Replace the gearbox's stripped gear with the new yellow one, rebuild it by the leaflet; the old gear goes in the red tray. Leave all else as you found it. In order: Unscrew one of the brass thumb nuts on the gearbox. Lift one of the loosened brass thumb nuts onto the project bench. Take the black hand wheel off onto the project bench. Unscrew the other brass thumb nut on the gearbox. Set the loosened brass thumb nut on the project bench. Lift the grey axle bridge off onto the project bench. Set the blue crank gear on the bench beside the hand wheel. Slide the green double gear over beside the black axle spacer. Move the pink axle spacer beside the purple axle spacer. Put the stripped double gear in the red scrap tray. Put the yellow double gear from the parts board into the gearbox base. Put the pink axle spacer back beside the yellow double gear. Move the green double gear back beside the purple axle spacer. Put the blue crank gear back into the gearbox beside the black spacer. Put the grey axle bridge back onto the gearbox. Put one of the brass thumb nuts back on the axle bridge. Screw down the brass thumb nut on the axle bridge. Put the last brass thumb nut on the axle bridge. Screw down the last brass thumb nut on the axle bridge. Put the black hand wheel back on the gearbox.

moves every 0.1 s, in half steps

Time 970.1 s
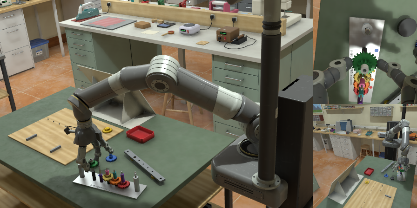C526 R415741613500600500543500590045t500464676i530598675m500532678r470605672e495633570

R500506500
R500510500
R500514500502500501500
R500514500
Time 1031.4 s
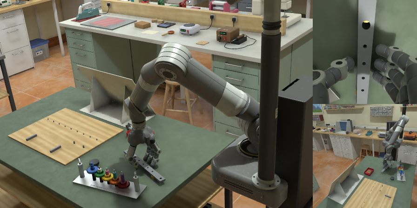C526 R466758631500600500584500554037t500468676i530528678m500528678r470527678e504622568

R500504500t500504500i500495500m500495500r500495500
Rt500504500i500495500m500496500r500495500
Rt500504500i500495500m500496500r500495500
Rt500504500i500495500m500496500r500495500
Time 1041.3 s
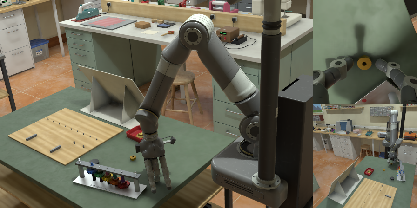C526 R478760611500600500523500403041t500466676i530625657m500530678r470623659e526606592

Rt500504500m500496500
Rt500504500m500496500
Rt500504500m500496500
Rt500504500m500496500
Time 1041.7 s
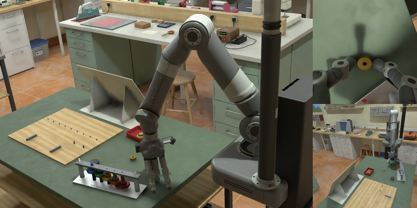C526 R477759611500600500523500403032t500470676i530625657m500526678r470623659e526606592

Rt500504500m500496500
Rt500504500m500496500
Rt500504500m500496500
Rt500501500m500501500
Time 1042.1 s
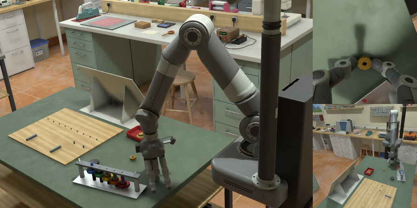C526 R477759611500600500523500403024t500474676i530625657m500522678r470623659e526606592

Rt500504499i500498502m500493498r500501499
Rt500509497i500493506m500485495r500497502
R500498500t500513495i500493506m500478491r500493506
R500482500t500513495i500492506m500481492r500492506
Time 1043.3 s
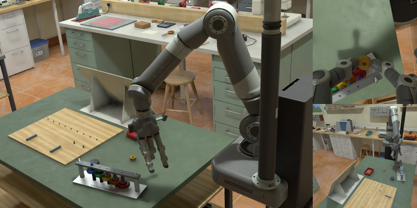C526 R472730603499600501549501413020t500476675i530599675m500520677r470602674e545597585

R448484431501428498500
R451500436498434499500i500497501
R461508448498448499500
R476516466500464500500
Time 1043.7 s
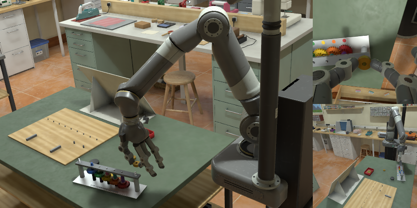C526 R462730590501600500583500444020t500476675i530595676m500520677r470602674e539599584

R486520480499480502500e480508495
hold
R499502497
hold
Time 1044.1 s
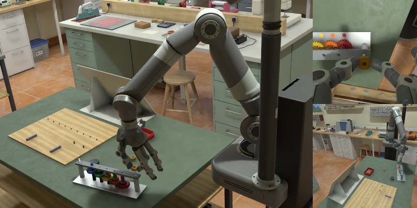C526 R461732588500600500586500449020t500476675i530595676m500520677r470602674e536600583

hold
R500506500
R502512501
R501514503
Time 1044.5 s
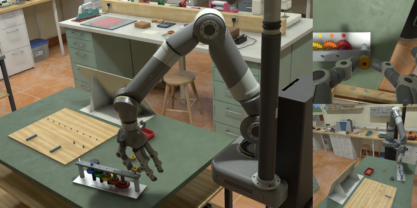C526 R461734588500600500586500449020t500476675i530595676m500520677r470602674e536600584

R499514502
R500516500
R500514500
R500508500
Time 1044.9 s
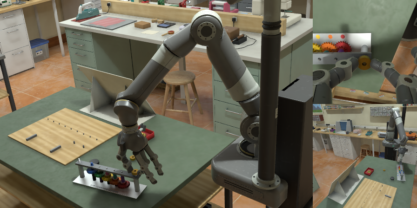C526 R461737589500600500586500449020t500476675i530595676m500520677r470602674e533601584

R500502500500506500500
R500500500500544500500
R500500500500586500500
R500500500500602500500
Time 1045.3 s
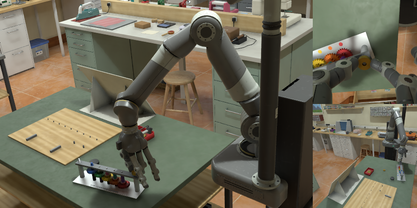C526 R461737588500600500556500417020t500476675i530595676m500520677r470602674e533601583

R500500500500602500500
R500500500500602500500
R500500500500602500500e497500473
R500500500500604500500
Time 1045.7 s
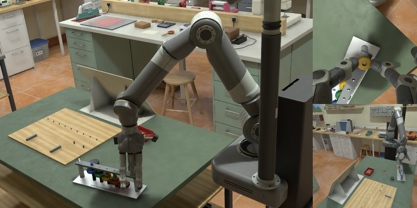C526 R460737588500600500481500402020t500476675i530595676m500520677r470602674e532601578

R500500500500604500500
R500500500500606500500
R500500500500606500500
R500500500500606500500
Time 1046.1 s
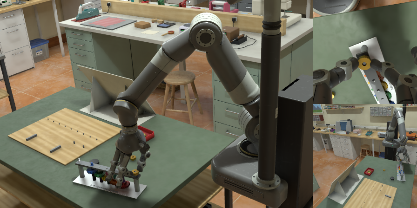C526 R460737589500600500415500447020t500476675i530595676m500520677r470602674e532601574

R499500502500606500500e495504473
R499500502500606500500
R500500500500606500500
R499500502500606500500
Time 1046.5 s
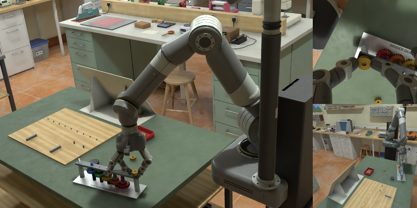C526 R460738589500600500404500527020t500476675i530595676m500520677r470602674e531602568

R499500502500606500500
R500500500500606500500e495508466
R502500501500606500500
R502500501500606500500
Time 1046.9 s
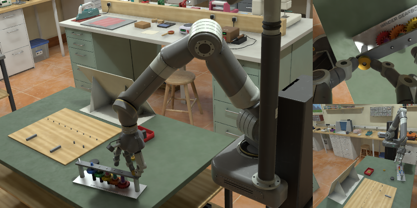C526 R460738589500600500454500589020t500476675i530595676m500520677r470602674e530604561

R502500501500606500500
R502500501500604500500e491512459
R502500501500604500500
R502500501500606500500
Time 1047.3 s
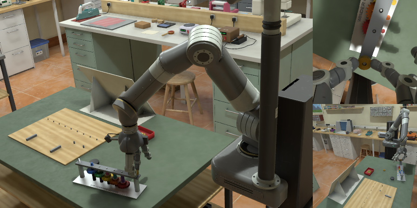C526 R461738589500600500533500594020t500476675i530595676m500520677r470602674e528606553

R502500501500606500500
R502500501500606500500
R503500499500606500500e488532443
R500502500500606500500
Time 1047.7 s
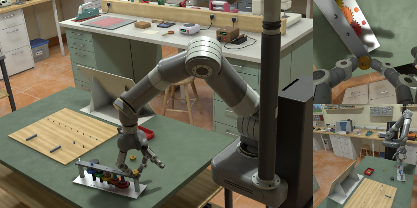C526 R461738589500600500592500539020t500476675i530595676m500520677r470602674e526611542

R501502498500606500500
R501500498500606500500
R500500500501606498500
R500502500501606498500
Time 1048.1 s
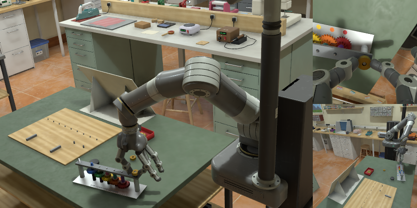C526 R461738589500600500591500459020t500476675i530595676m500520677r470602674e523621528

R500502500500602500500
R500500500500568500500
R500500500500524500500
hold
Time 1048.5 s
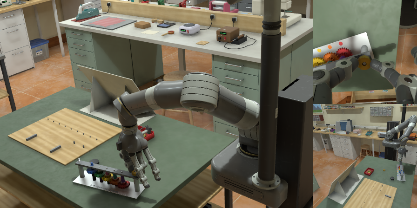C526 R461738588500600500567500426020t500476675i530595676m500520677r470602674e521629521

hold
R500500500500500500500t500508497m500488496r500504498
Rt500501500m500498500r500501500
Rt500499500m500501500
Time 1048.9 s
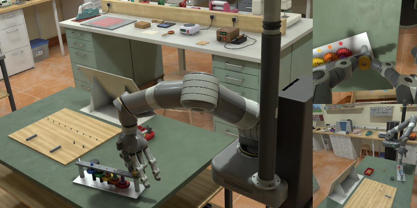C526 R461738588500600500567500426022t500475675i530595676m500521678r470603673e521629521

R500502500500494500500t500498500m500502500
R502502501500458500500t500497500m500503500
R502500501500418500500t500497500m500503500
R502498501500400500500t500497500i500505497m500504500r500506497
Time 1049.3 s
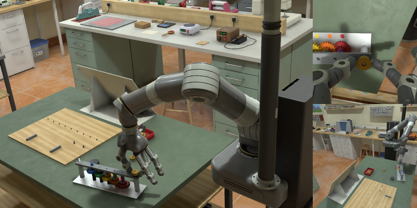C526 R461738589500600500592500460029t500472676i530595676m500524678r470601675e522624525

R501500503500398500500
R499500502500400500500t500499500i500513493r500511493
R499498502500400500500i500514492m500502500r500513491
R500498500500398500500i500519488r500512491
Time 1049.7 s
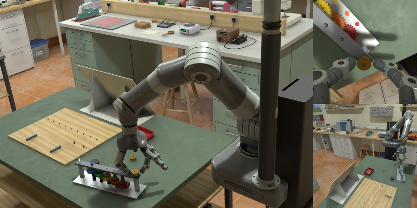C526 R461738589500600500593500537033t500471676i530609668m500527678r470614666e525614538

R500498500499400502500t500499500i500516489r500509493
R499500502499400502500i500511492r500509493
R499500502500400500500i500506495
R500498500500400500500r500503497
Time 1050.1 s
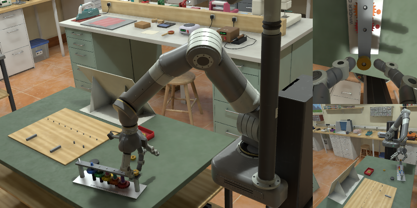C526 R461738589500600500540500592034t500470676i530623658m500528678r470622659e528608550

R498498499500400500500r500502498
R500500500500400500500r500503497
R499500502500400500500r500504496
R500500500500398500500
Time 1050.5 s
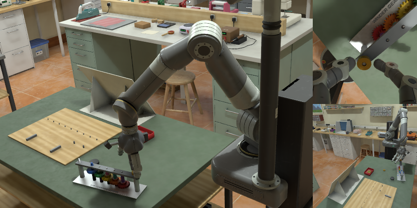C526 R460738589500600500463500593034t500470676i530624657m500528678r470622660e529604559

R500500500500398500500r500505496e503494527
R500498500500400500500
R499500497500400500500r500503497
R500500500500400500500
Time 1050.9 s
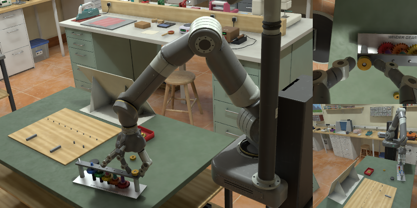C526 R460738589499600500408499539034t500470676i530624657m500528678r470625656e530603565

R500500500500400500500
R501500498501400498500
R500498500501400498500
R500498500500400500500
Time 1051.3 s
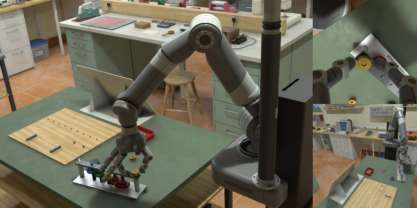C526 R460738589500600501407500463034t500470676i530624657m500528678r470625656e531602571

R502500501498400499500e502498518
R503500499500398500500
R501500498500398500500
R502500501500400500500
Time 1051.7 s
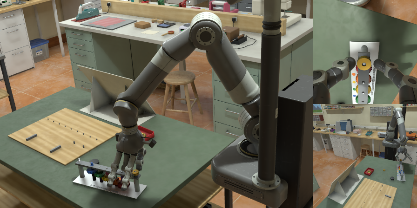C526 R460738588500600500461500408034t500470676i530624657m500528678r470625656e532601576

R500500500500400500500
R500500500500400500500
R500500500500400500500
R502500501500398500500e502500513
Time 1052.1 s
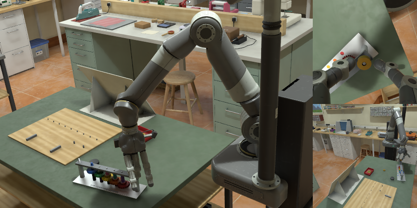C526 R460738588500600500537500407034t500470676i530624657m500528678r470625656e533601581

R502500501500400500500
R502500501500400500500
R501500503500406500500
R499500502500442500500
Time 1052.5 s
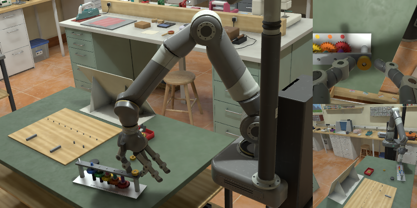C526 R461738589500600500589500454034t500470676i530624657m500528678r470625656e533601585

R500500500
hold
hold
R500500500500500500500t500504500m500497500
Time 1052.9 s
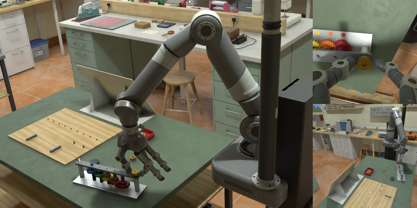C526 R461738589500600500590500457034t500470676i530624657m500527678r470625656e533601585

Rm500496500
Rt500504500m500496500
Rt500504500m500496500
Rt500501500m500496500
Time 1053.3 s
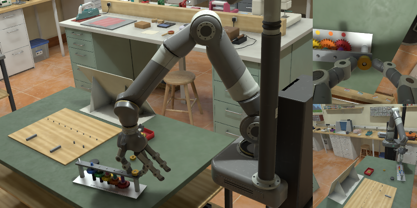C526 R461738589500600500590500457025t500474676i530624657m500523678r470625656e533601585

Rt500499500m500496500
Rt500503499m500497499r500499501
R500498500500508500500t500509497i500495504m500489496r500494505
R500500500500544500500t500514496i500493506m500482493r500493506
R500500500500582500500t500515495i500492506m500480492r500493506
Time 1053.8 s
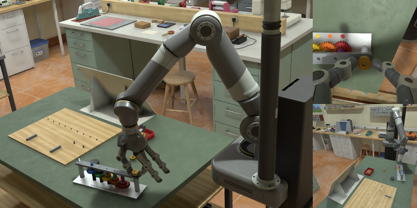C526 R461738588500600500583500444023t500475675i530621660m500521677r470621660e533601585

R500498500500598500500i500492506m500480492r500492506
R500498500500602500500i500492506m500480492r500492506
R500498500500602500500i500492505r500492506e497500473
R500498500500602500500i500492505r500492505
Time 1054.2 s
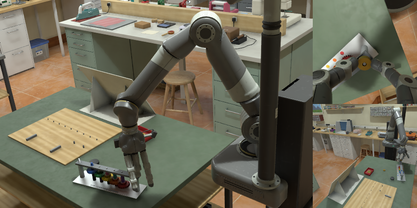C526 R461738589500600500521500402022t500476675i530611668m500521677r470612667e532601580

R498500499500602500500i500492505r500492505
R500500500500600500500i500492505r500492505
R500498500500600500500i500492505r500492504
R500498500500602500500i500493504
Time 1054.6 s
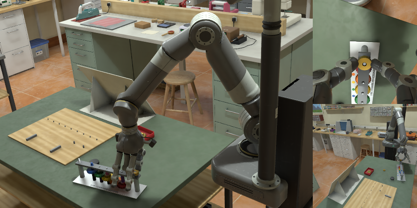C526 R460738589500600500445500416022t500476675i530601674m500521677r470602673e532601576

R500500500500602500500
R500500500500600500500r500495502e495504473
R500498500500600500500
R499498502500602500500
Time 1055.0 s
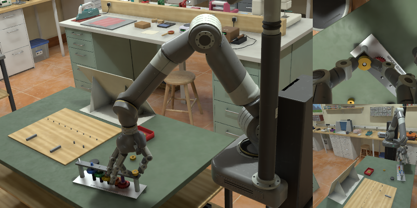C526 R460738589500600500402500480022t500476675i530597676m500521677r470596676e531602570

R499500502500602500500
R499500502500600500500
R499500502500600500500
R499500502500600500500e495506466
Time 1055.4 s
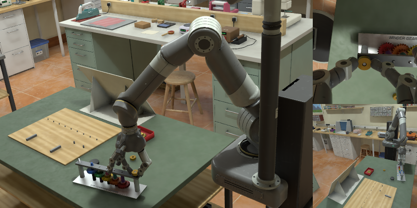C526 R460738589500600500416500555021t500476675i530597676m500520677r470595676e530603566

R502498501500600500500
R502500501500602500500
R502500501500602500500
R502498501500602500500
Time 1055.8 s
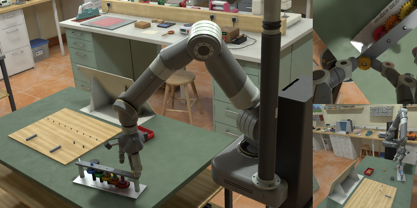C526 R460738589500600500480500598021t500476675i530597676m500520677r470595676e529605558

R502500501500602500500e494514458
R502500501500600500500
R502500501500600500500
R502500501501600498500
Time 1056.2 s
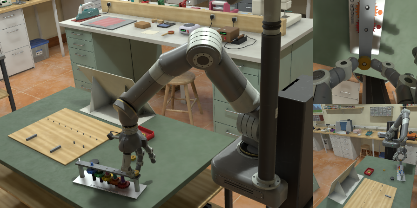C526 R461738589500600500555501584021t500476675i530597676m500520677r470594676e527608549

R502500501501602498500
R502500501500602500500
R502500501500600500500
R501500498500600500500e488542438
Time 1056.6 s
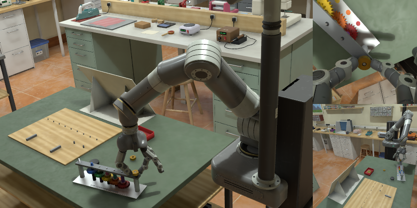C526 R461738589500600499598500520021t500476675i530597676m500520677r470594676e525614538

R501500498502600501500
R501500498500600500500
R500500500500602500500
R500500500501594498500
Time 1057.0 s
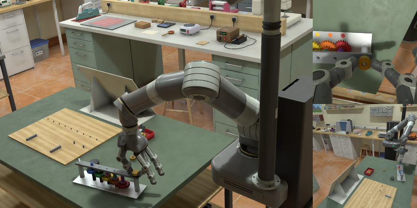C526 R461738589500600500583500445021t500476675i530597676m500520677r470594676e522625525

R500500500500556500500
R500500500500518500500
hold
hold
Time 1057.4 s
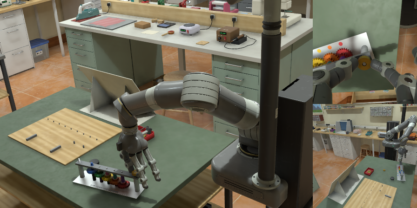C526 R461738588500600500566500425021t500476675i530597676m500520677r470594676e521630521

Rt500510497m500485495
Rt500503499m500495499
Rt500499500m500501500
R502500501500494500500t500498500m500502500
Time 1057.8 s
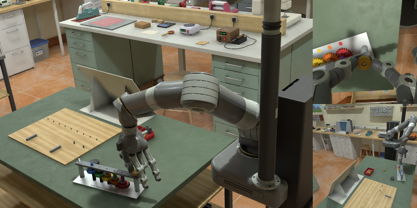C526 R461738588500600500567500426024t500474676i530597676m500522678r470594676e521629521

R502500501500458500500t500497500m500503500
R502500501500418500500t500497500m500503500
R501498503500400500500t500497500
R501498503500398500500i500511494m500503500r500513494
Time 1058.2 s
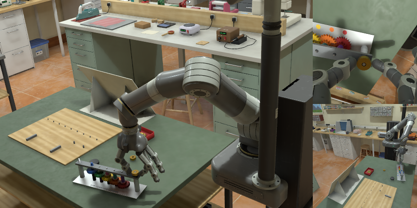C526 R461738589500600500598500479030t500471676i530597676m500525678r470595676e523621528

R500498500500398500500i500517490m500503500r500520489
R500500500500400500500i500516490r500522486
R499500502500400500500i500514490r500514490
R499498502500400500500i500512490m500501500r500511491
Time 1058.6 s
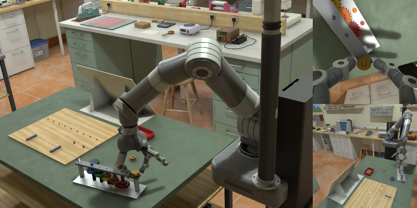C526 R461738589500600500584500554034t500470676i530617664m500527678r470618662e526612541

R500498500500400500500i500509492r500507494
R500498500498398499500
R500500500498398499500i500503498
R497500501500400500500r500501499
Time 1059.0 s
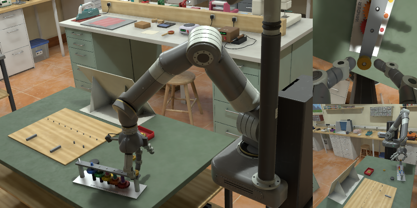C526 R461738589500600500521500598034t500470676i530625657m500528678r470624658e528607553

R500498500500400500500r500501499
R500498500500400500500
R500500500500400500500
R500500500500400500500
